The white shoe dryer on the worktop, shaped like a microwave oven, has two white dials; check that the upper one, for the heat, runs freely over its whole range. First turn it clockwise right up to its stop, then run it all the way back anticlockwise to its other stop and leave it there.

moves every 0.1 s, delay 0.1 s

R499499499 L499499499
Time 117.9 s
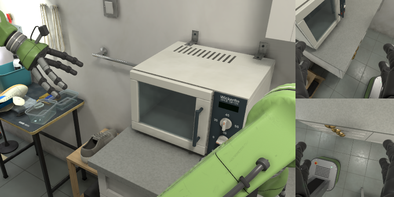C530 R540603346502589546593516466126t518426647i518574647m482574647r482426647e476589301 L443591439579561493491500400126t518574647i518426647m482426647r482574647e371594383

R500499500498495496500t500506500i500494500m500494500r500506500
R502500502494487490500t500512500i500489500m500489500r500511500
R504501504489478485500t500511500i500489500m500489500r500511500
R506502505485472481500t500509499i500490499m500490499r500510499
R507502506484468479500t500506500i500489500m500489500r500511500 L498500500
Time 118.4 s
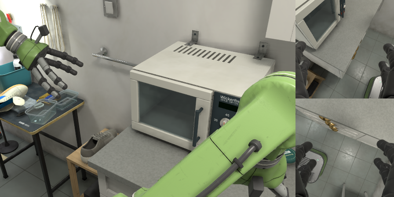C530 R542604347507593536599497490108t518438647i518562647m482562647r482438647e476587303 L443591439579561493491500400126t518574647i518426647m482426647r482574647e371594383

R507503507483466480500t500505500i500489500m500489500r500511500
R508503508482466481500t500505500i500488500m500488500r500512500
R508504508482466482500t500507500i500489500m500489500r500511500
R508505509482465483500t500508500i500489500m500489500r500511500e493500509
R508505509481465483500t500508500i500490500m500490500r500510500e491500508 Le500499500
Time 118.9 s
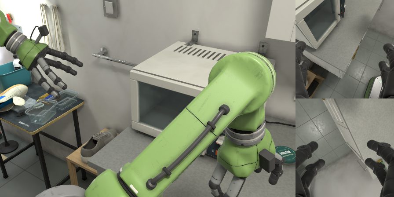C530 R547606351525596514577471557081t518448647i518545647m482545647r482455647e473584309 L443591440579561493491500400126t518574647i518426647m482426647r482574647e371594383

R508505510480466484500t500509500i500495500m500495500r500505500
R507506510480466484500t500509500i500496500m500496500r500504500
R507506512479466485500t500509500
R507506512479467486500t500502500i500491499m500491499r500509499
R508505513478467486500t500511498i500479496m500479496r500521496
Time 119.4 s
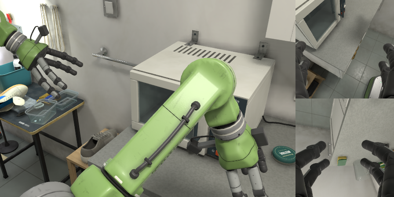C530 R553609357548588502517489598059t518462647i518537647m482537647r482463647e468586312 L443591440579561493491500400126t518574647i518426647m482426647r482574647e371593382

R507506514477466485500t500504499i500496499m500496499r500504499
R506507515477467485500t500500501i500508501m500508501r500492501
R505507516477468486500t500496501
R505507517476468486500
R504507518476468485500
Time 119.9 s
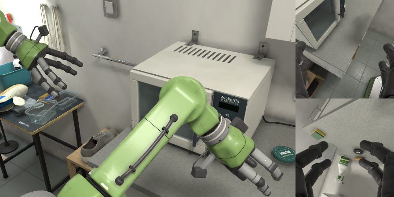C530 R558613366568573503459535584055t518464647i518535647m482535647r482465647e463591313 L443591440579561493491500400126t518574647i518426647m482426647r482574647e371593382

R503508519475469484500
R502507519475470483500
R501507520474470483500
R501508520474471482500
R500509521474472481500
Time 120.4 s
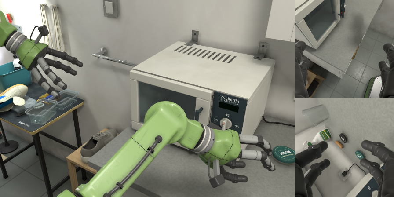C530 R560617378584552517446582517056t518464647i518536647m482536647r482464647e457597310 L443591440579561493491500400126t518574647i518426647m482426647r482574647e371593382

R498508522475472480500
R497508522475473480500
R496509521475474479500
R495508522475474477500
R493508523476474475500
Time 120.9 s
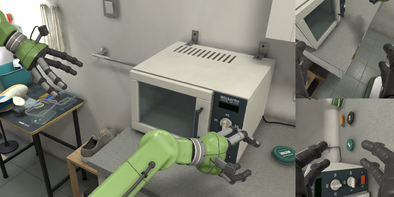C530 R559620391586534537483590459057t518464647i518536647m482536647r482464647e455601308 L443591440579561493491500400126t518574647i518426647m482426647r482574647e371593382

R492508523477475474500
R491508522477476473500
R490508522478477471500
R489508522480477470500
R486508522481478469500
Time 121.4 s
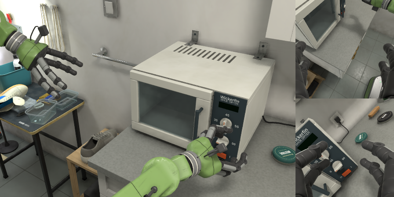C530 R553624405575514564548555432057t518464647i518537647m482536647r482464647e455603308 L443591440579561493491500400126t518574647i518426647m482426647r482574647e371593382

R485508521483478468500
R487507517486481471500
R489505512490486477500
R493503507495492486500
hold
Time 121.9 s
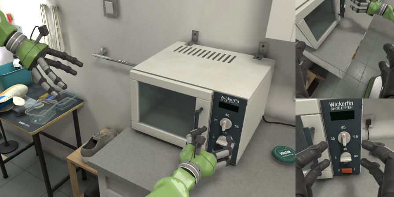C530 R546628416554501584584502446057t518464647i518537647m482536647r482464647e458611309 L443591440579561493491500400126t518574647i518426647m482426647r482574647e371593382

R499499499500499499500
hold
R500499499t500501500i500499500m500499500r500501500
R504498504t500506500i500494500m500494500r500506500
R509498511t500512500i500488500m500488500r500512500
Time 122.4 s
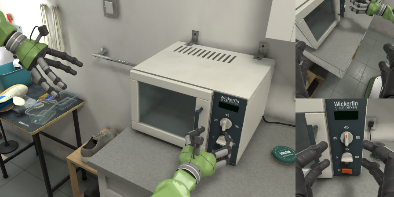C530 R545628416553500585585500447056t518464647i518536647m482536647r482464647e459612309 L443591439579561493491500400126t518574647i518426647m482426647r482574647e371593382

R512498517t500512500i500488500m500488500r500512500
R514498520499500500500
R514497520t500504499i500494499m500494499r500506499
R512497516t500502500i500498500m500498500r500502500
R509498512t500502500i500498500m500498500r500502500
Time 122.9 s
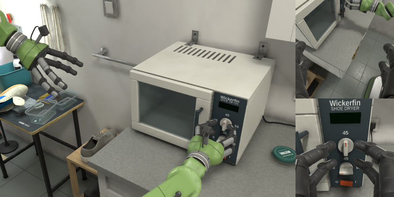C530 R553627427553500585585499447029t518478646i518523646m482523646r482477646e466610318 L443591440579561493491500400126t518574647i518426647m482426647r482574647e371593382

R506498509t500505499i500493498m500493498r500507498
R503499505t500504500i500495500m500495500r500505500
R501500502t500508501i500491501m500491501r500509501
Rt500501500i500499500m500499500r500501500
Rt500506498i500492497m500492497r500508497
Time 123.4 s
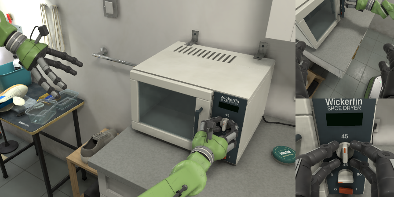C530 R555627430553500585585499447014t518485647i518515647m482515647r482485647e470608323 L443591440579561493491500400126t518574647i518426647m482426647r482574647e371593382

R499498499t500504500i500496500m500496500r500504500
Rt500501500i500498500m500498500r500502500
Rt500502499i500495499m500495499r500504499
Rt500506497i500490496m500490496r500509496
R499499499500500499500i500490496m500490496r500509496
L499499499
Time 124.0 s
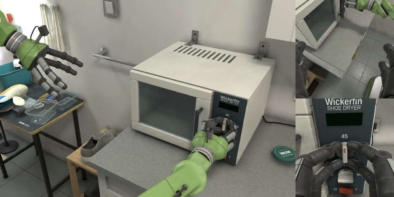C530 R556627430553500585585499447005t518489645i518511645m482511645r482489645e471608323 L443591440579561493491500400126t518574647i518426647m482426647r482574647e371593382

R498499499501500501500m500492496
R499499499505500507500
R499499499509500515500
R499499499515500524500
R499499499520500531500
